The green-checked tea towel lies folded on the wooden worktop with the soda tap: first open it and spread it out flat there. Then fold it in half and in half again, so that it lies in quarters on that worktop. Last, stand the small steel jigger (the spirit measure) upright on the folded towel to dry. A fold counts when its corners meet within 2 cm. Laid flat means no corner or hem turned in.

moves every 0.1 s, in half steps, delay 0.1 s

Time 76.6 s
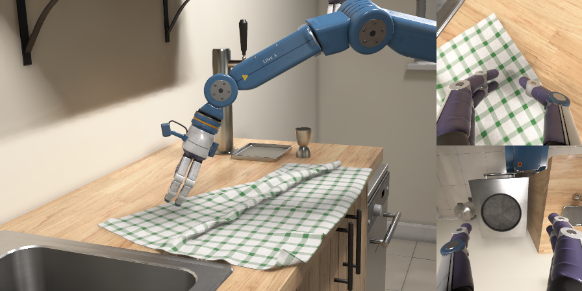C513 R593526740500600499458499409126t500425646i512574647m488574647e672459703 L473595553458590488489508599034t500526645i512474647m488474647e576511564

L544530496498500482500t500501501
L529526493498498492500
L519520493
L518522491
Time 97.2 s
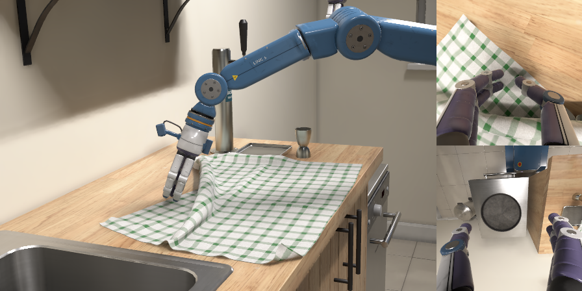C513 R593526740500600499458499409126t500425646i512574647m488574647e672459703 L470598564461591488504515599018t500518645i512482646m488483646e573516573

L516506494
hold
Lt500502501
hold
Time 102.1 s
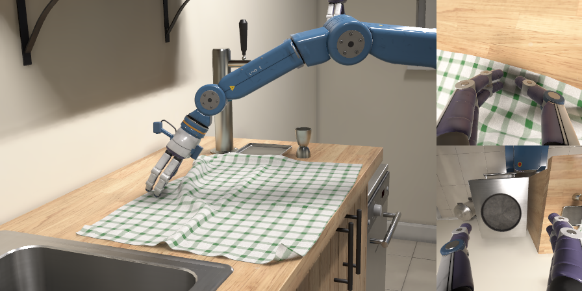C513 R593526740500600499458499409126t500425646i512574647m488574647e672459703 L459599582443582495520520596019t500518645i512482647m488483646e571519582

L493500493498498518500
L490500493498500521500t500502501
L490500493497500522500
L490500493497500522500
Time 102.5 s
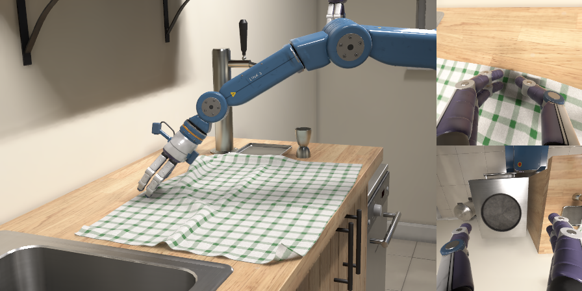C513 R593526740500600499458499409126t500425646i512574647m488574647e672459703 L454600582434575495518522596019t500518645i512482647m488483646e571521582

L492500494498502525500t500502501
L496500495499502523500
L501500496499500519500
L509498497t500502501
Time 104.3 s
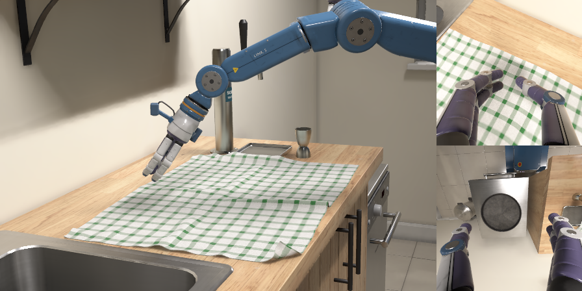C513 R593526740500600499458499409126t500425646i512574647m488574647e672459703 L460586570444582495493501600020t500519645i512482647m488483646e574512574

L583486402506484473500
L585486396502486475500
L585488396501488477500
L585490396501488477500
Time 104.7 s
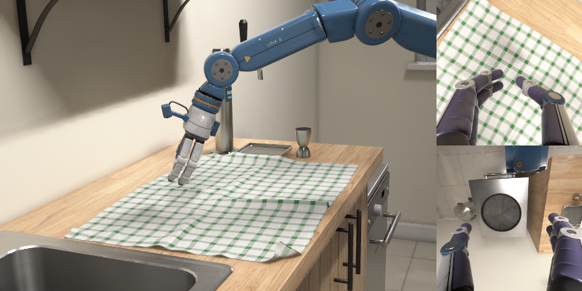C513 R593526740500600499458499409126t500425646i512574647m488574647e672459703 L475584552460591496485498599020t500519645i512482647m488483646e579506561

L585490396500488476500
L584490397500488476500
L585488398500486476500
L585488403500488476500
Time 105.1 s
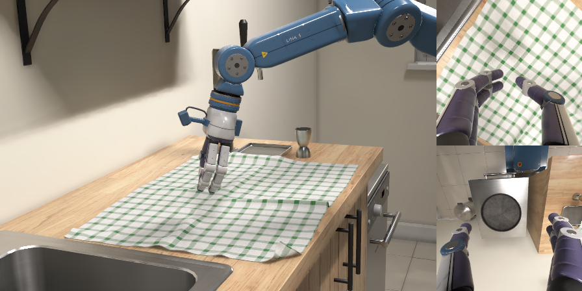C513 R593526740500600499458499409126t500425646i512574647m488574647e672459703 L489583532475597495478499597020t500519645i512482647m488483646e585506548

L583492406499488480500
L578496413498490484500
L572502418498490489500
L570504422497492491500
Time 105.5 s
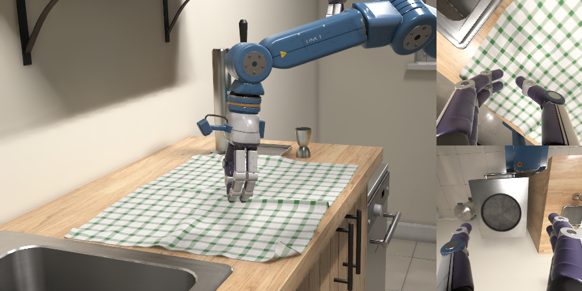C513 R593526740500600499458499409126t500425646i512574647m488574647e672459703 L503583514488599495471502596020t500519645i512482647m488483646e590510539

L568506425497492493500
L566506431498492496500
L562504440498494496500
L553502454498496496500
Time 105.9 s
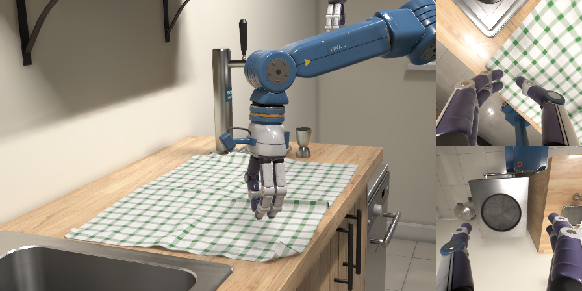C513 R593526740500600499458499409126t500425646i512574647m488574647e672459703 L513585499492599493466503594020t500519645i512482647m488483646e596514531

L536498476
L523496494498498499500
hold
hold
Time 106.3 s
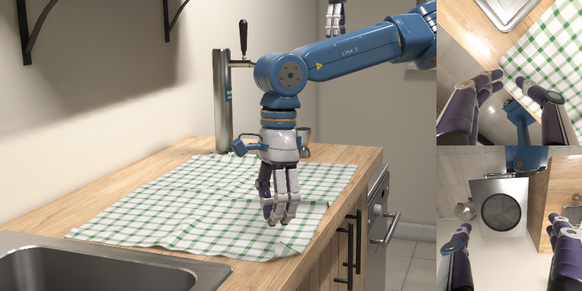C513 R593526740500600499458499409126t500425646i512574647m488574647e672459703 L517586494493600493465505594020t500519645i512482647m488483646e598516528

hold
hold
hold
L518492505
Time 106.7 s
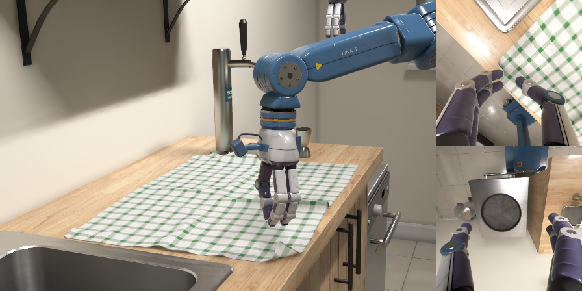C513 R593526740500600499458499409126t500425646i512574647m488574647e672459703 L517586494493599492465505594020t500519645i512482647m488483646e598516528

hold
hold
hold
L516506516501500498500
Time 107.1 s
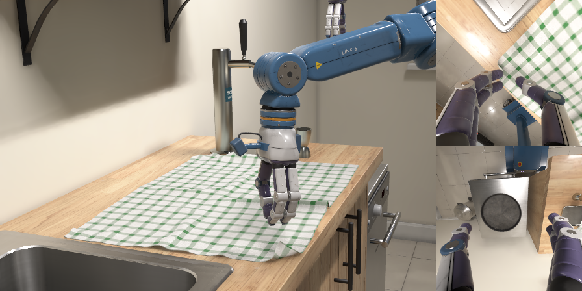C513 R593526740500600499458499409126t500425646i512574647m488574647e672459703 L517586494493599493465505594020t500519645i512482647m488483646e598516528

L511516529503502495500
L507524543506502494500
L504530551506504494500
L508534549505504496500
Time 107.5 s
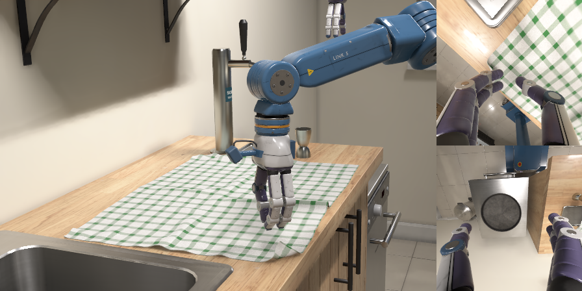C513 R593526740500600499458499409126t500425646i512574647m488574647e672459703 L515590500497600496466503594020t500519645i512482647m488482646e595516531

L510532538505502496500
L514528519
L515522503502500501500
L519512486499500504500
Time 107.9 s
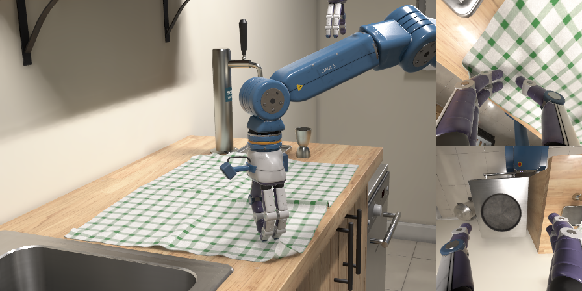C513 R593526740500600499458499409126t500425646i512574647m488574647e672459703 L514598506499600498468502595020t500519645i512482647m488482646e591517535

L523504477498500506500
L525496471497500505500
L524494468497498505500
L524492468497498505500
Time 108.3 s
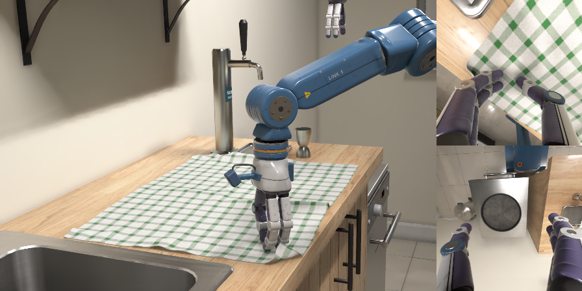C513 R593526740500600499458499409126t500425646i512574647m488574647e672459703 L516600501496600497469502595020t500519645i512482647m488483646e593519532

L523492470495500504500
L525494471495500504500
L524494475
L526494476498500503500
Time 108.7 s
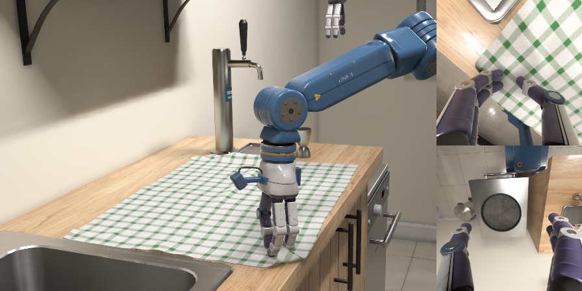C513 R593526740500600499458499409126t500425646i512574647m488574647e672459703 L517600494493600495469503595020t500520645i512482647m488483646e595521530

L525494478497500505500t500499500
L524494482
L522494486496498502500
L520494492
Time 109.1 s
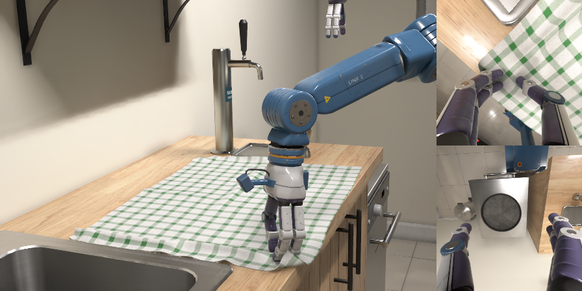C513 R593526740500600499458499409126t500425646i512574647m488574647e672459703 L518600490491599494468503595020t500520645i512482647m488483646e597522527

L518496498
L517496500499500502500t500499500
L516496498
L515496496498500503500
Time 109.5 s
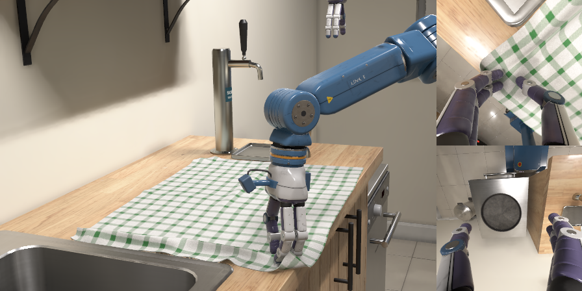C513 R593526740500600499458499409126t500425646i512574647m488574647e672459703 L519600488490599493468504595020t500519645i512482647m488483646e598522527

L512496493496500507500
L509496490494500508500
L509496487493498507500
L509496490494498506500
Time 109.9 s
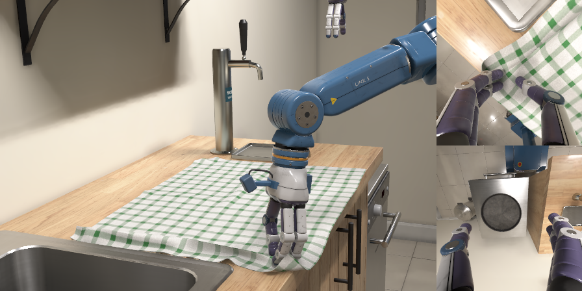C513 R593526740500600499458499409126t500425646i512574647m488574647e672459703 L518600486486598490468505595020t500519645i512482647m488483646e599523525

L511496495497500505500
hold
hold
Lt500500501
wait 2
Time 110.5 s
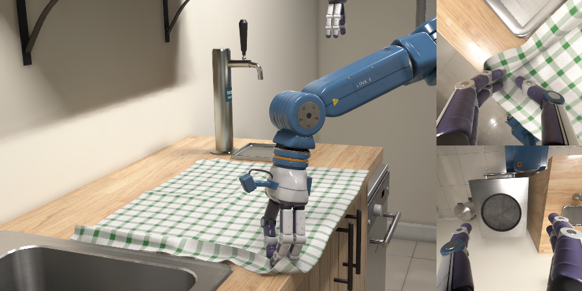C513 R593526740500600499458499409126t500425646i512574647m488574647e672459703 L517600484483598488468506594019t500519646i512482647m488483646e600523525

L517488504t500509500i500492500m500491500
L517478504t500511500
L516464506m500493500
L516456506t500503500
L513448509497500501500t500499500
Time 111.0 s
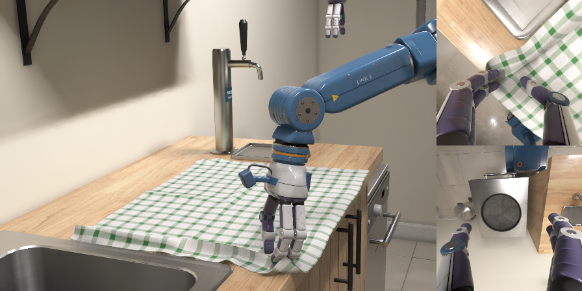C513 R593526740500600499458499409126t500425646i512574647m488574647e672459703 L516597484484598488468506594036t500528646i512475647m488475647e601522524

L509448511
L507452512497500501500
L508460510
L512476508499500502500
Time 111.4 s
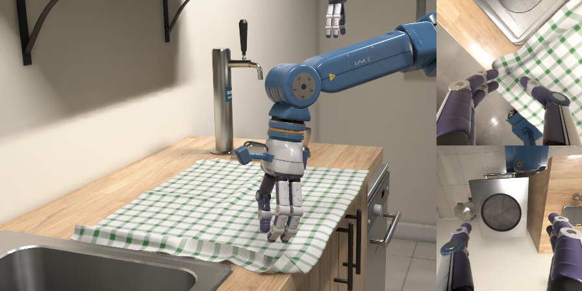C513 R593526740500600499458499409126t500425646i512574647m488574647e672459703 L515588485483598487468507594036t500527646i512474647m488474647e601519525

hold
L519494503
hold
hold
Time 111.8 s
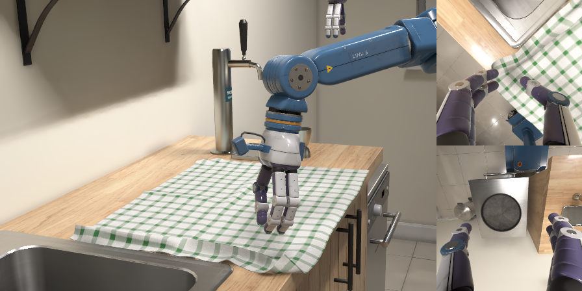C513 R593526740500600499458499409126t500425646i512574647m488574647e672459703 L514585485483598486468508594036t500527646i512474647m488474647e601518525

hold
hold
L519492532502502497500t500504500i500496500m500496500
L520490564507506490500
L518486592509510487500
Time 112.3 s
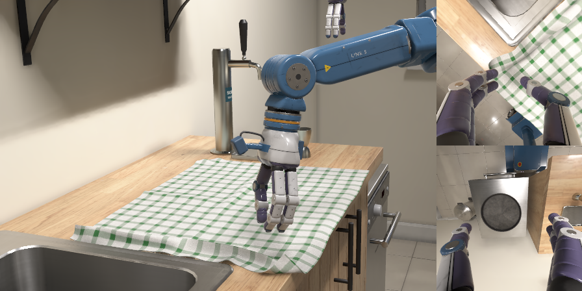C513 R593526740500600499458499409126t500425646i512574647m488574647e672459703 L514585489485598488469507595039t500529646i512473647m488473647e601517525

L518488609511512483500
L519488614511512483500
L517490615513512485500
L515492621511514488500
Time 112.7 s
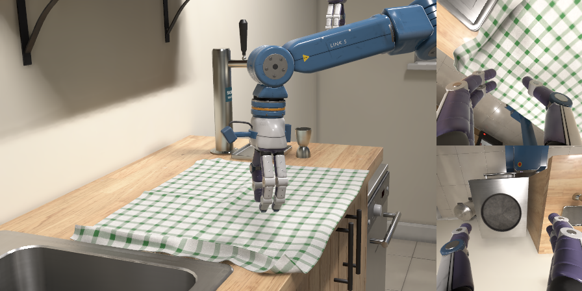C513 R593526740500600499458499409126t500425646i512574647m488574647e672459703 L514584512495600495478504598044t500531646i512470647m488470647e600512528

L511494623507516493500
L507496625504518498500
L503498628501518498500
L503498632501520498500
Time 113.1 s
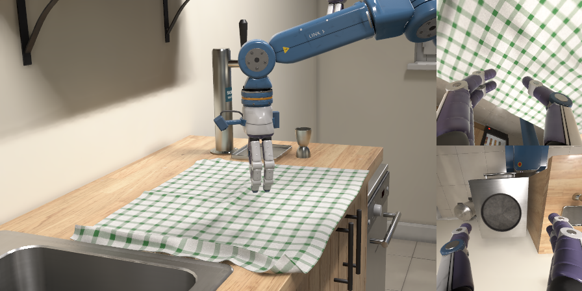C513 R593526740500600499458499409126t500425646i512574647m488574647e672459703 L513583538499600498491501600044t500531646i512470647m488470647e597504535

L501500631503520499500
L498500631502520501500
L497500633502520501500
L497498630503520499500
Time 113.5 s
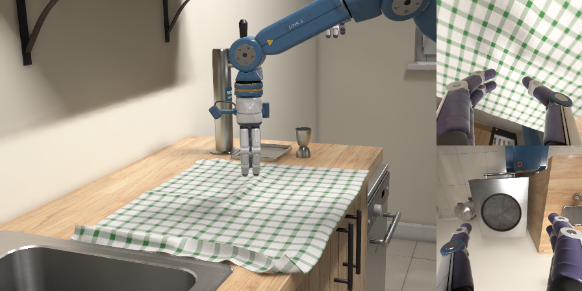C513 R593526740500600499458499409126t500425646i512574647m488574647e672459703 L511583566499600498506502600044t500531646i512470647m488470647e591494550

L495498632503520499500
L493500633503520502500
L494500631503520502500
L494502626503520502500
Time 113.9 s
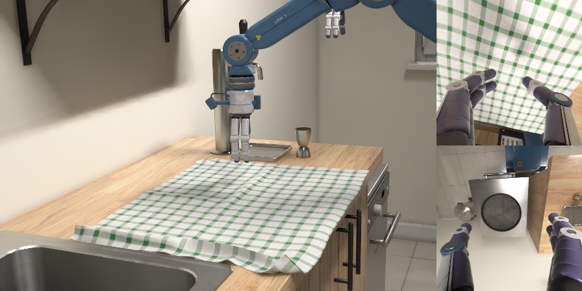C513 R593526740500600499458499409126t500425646i512574647m488574647e672459703 L509584595499600498520502598044t500531646i512470647m488470647e585489573

L496506618502518501500
L497508609502516501500
L496512599503514499500
L497514594504514501500
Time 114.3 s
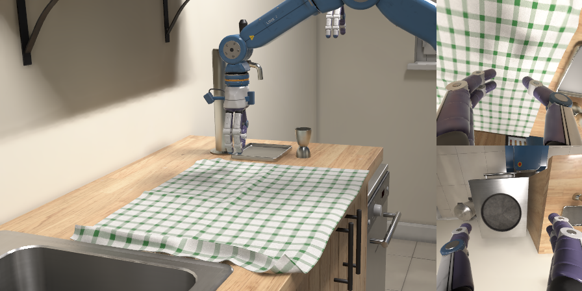C513 R593526740500600499458499409126t500425646i512574647m488574647e672459703 L507585619499600497532503595044t500531646i512470647m488470647e583491594

L498514588503514502500
L503514577502512501500
L506514559501508498500
L508508532
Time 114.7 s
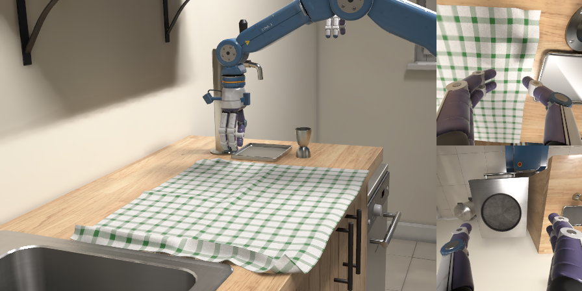C513 R593526740500600499458499409126t500425646i512574647m488574647e672459703 L506589636500600498541502591044t500531646i512470647m488470647e581497608

L507502507502502501500
hold
hold
hold
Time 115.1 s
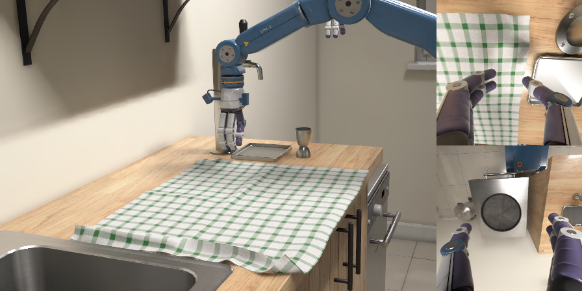C513 R593526740500600499458499409126t500425646i512574647m488574647e672459703 L505589639499600499542502591044t500531646i512470647m488470647e581500611

hold
hold
L512506493
hold
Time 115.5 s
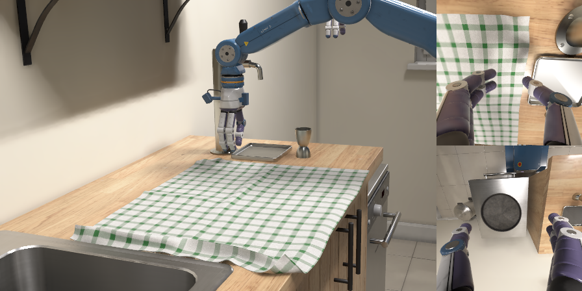C513 R593526740500600499458499409126t500425646i512574647m488574647e672459703 L505589639499600499542501591044t500531646i512470647m488470647e581500611

hold
hold
L513522492499500497500
L512540489501500496500
L513550487
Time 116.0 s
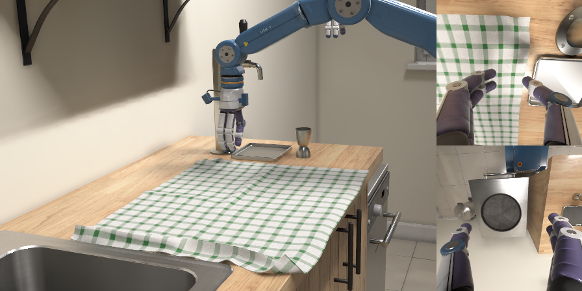C513 R593526740500600499458499409126t500425646i512574647m488574647e672459703 L505590639499600499542501591044t500531646i512470647m488470647e581501611

L514548490
L514538493
L516528494
L516516494
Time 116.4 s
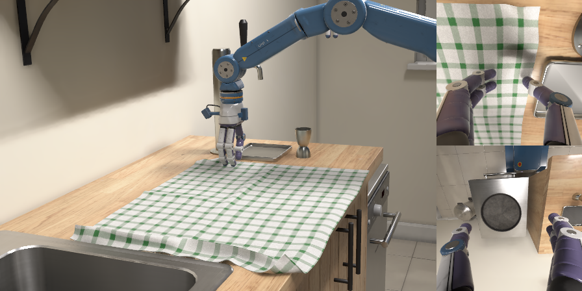C513 R593526740500600499458499409126t500425646i512574647m488574647e672459703 L505599638500600499542500591044t500531646i512470647m488470647e578506611

hold
hold
Lt500501500
Lt500495500i500505500m500505500
hold
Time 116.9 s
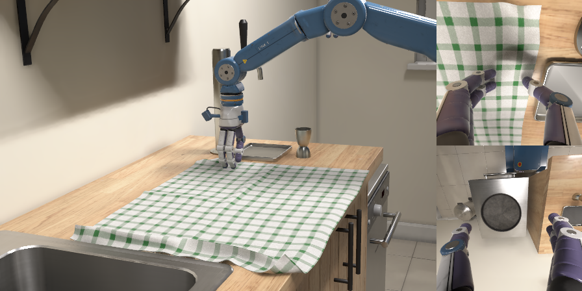C513 R593526740500600499458499409126t500425646i512574647m488574647e672459703 L505600639500600500542500591044t500531646i512470647m488470647e578506611

Lt500495500i500505500m500505500
Lt500495500i500505500m500505500
Lt500495500i500505500m500505500
Lt500495500i500505500m500505500
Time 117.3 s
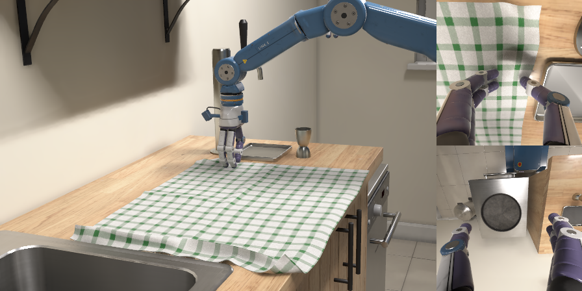C513 R593526740500600499458499409126t500425646i512574647m488574647e672459703 L505600639500600500542500591034t500526646i512475647m488476647e578506611

Lt500495500i500505500m500505500
Lt500495500i500505500m500505500
Lt500495500i500505500m500505500
Lt500495500i500506500m500505500
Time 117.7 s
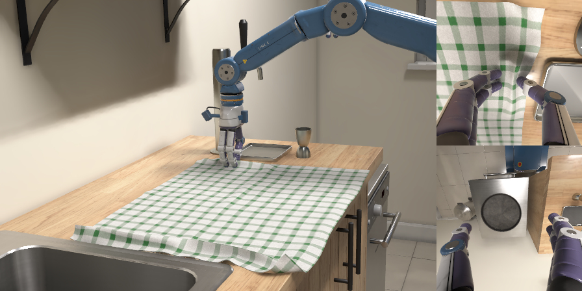C513 R593526740500600499458499409126t500425646i512574647m488574647e672459703 L505600639500600500542500591022t500520646i512480647m488481647e578506611

Lt500495500i500506500m500505500
Lt500495500i500506500m500505500
Lt500495500i500506500m500505500
Lt500495500i500506500m500505500
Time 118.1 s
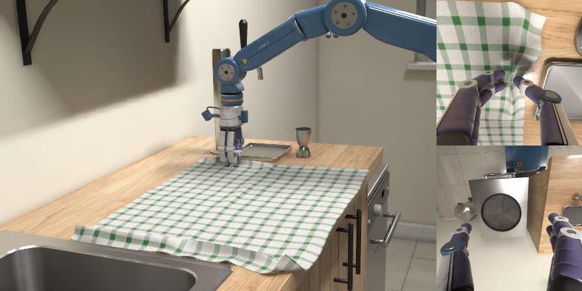C513 R593526740500600499458499409126t500425646i512574647m488574647e672459703 L505600639500600500542500591011t500515646i512486647m488487647e578506611

Lt500495500i500506499m500505500
Lt500495500i500507499m500505500
Lt500494500i500507499m500506500
Lt500495500i500506500m500506500
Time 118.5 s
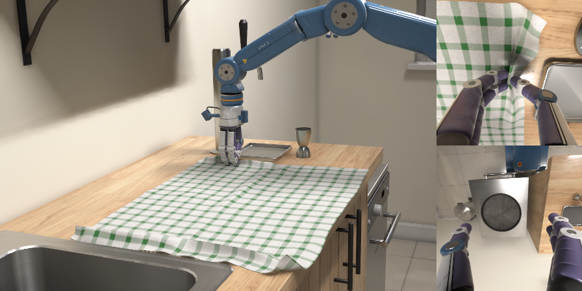C513 R593526740500600499458499409126t500425646i512574647m488574647e672459703 L505600639499600500542500591000t500509646i512492647m488492647e578506611

Lt500500499i500506499m500507499
Lt500500499i500508499
Lt500488495i500509496m500509496
Lt500479490i500514492m500514492
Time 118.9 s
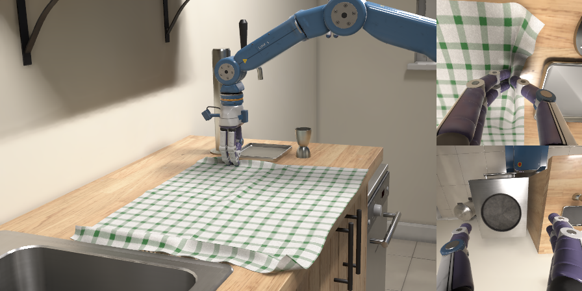C513 R593526740500600499458499409126t500425646i512574647m488574647e672459703 L505600638500600500542500591000t500511646i512495648m488496648e578506611

Lt500472485i500519489m500519489
hold
hold
hold
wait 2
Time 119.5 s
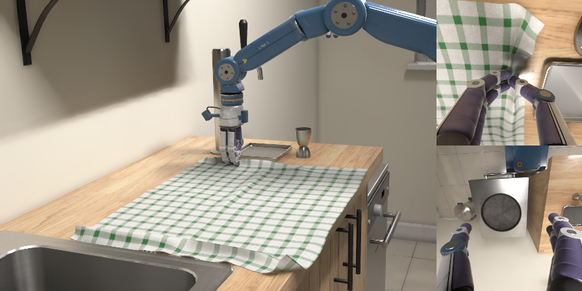C513 R593526740500600499458499409126t500425646i512574647m488574647e672459703 L505600639500600500542500591000t500508646i512495647m488495647e578506611

hold
hold
hold
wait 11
L516500491504500493500
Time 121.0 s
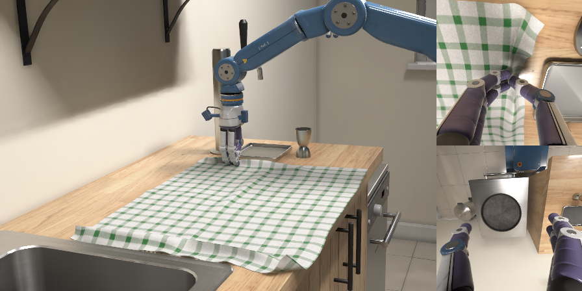C513 R593526740500600499458499409126t500425646i512574647m488574647e672459703 L505600639500600500542500591000t500508646i512495647m488495647e578506611

L516490491508500491500
L517480490514500490500
L520474492517500490500
L522472493518498488500
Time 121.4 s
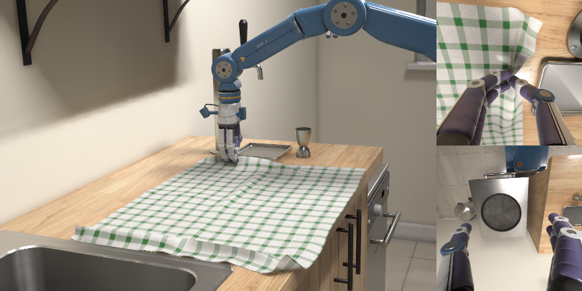C513 R593526740500600499458499409126t500425646i512574647m488574647e672459703 L504597639503600506542493590000t500507646i512495647m488495647e578506608

L521476495519498486500
L521488502519500486500
L522500507521500487500
L524512511522500486500
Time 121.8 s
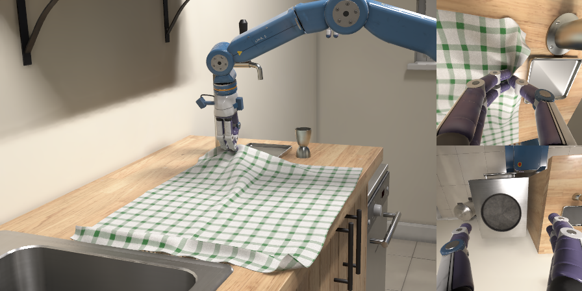C513 R593526740500600499458499409126t500425646i512574647m488574647e672459703 L504590640508597521541478588000t500507646i512495647m488495647e577505604

L523516513523500487500
L525522512519500489500
L528528509514498490500
L528528505509498490500
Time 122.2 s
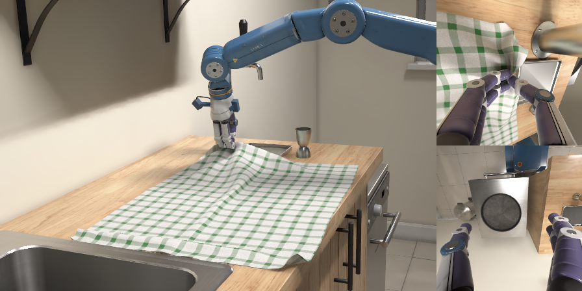C513 R593526740500600499458499409126t500425646i512574647m488574647e672459703 L503590644513592536540462583000t500507646i512495647m488495647e574510602

L528526502508500491500
L531522497504500493500
hold
L534514492
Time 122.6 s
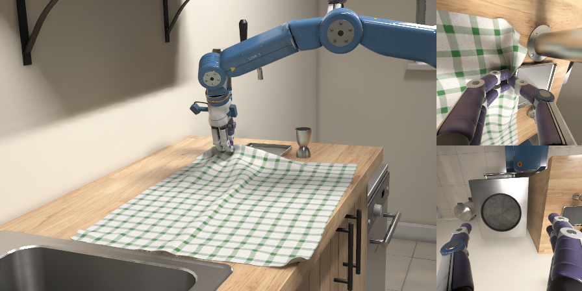C513 R593526740500600499458499409126t500425646i512574647m488574647e672459703 L502592646515590542539456581000t500507646i512495647m488495647e573515602

hold
hold
hold
L536520493
L537524496
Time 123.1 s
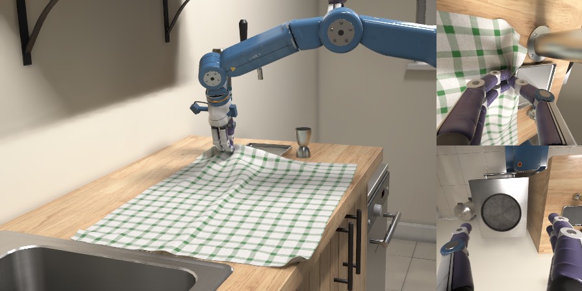C513 R593526740500600499458499409126t500425646i512574647m488574647e672459703 L502592646514590542539456581000t500507646i512495647m488495647e573515602

L538526497
L540528498
L538526497
L536524497
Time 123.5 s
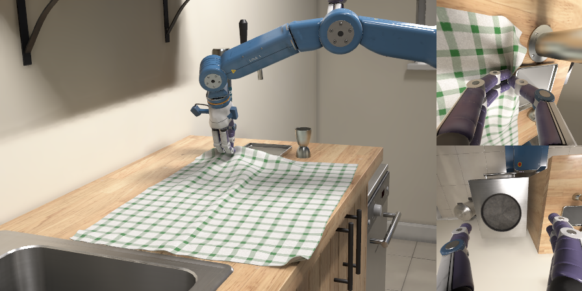C513 R593526740500600499458499409126t500425646i512574647m488574647e672459703 L502594647515590542539456581000t500507646i512495647m488495647e573515603

hold
L536518493
hold
hold
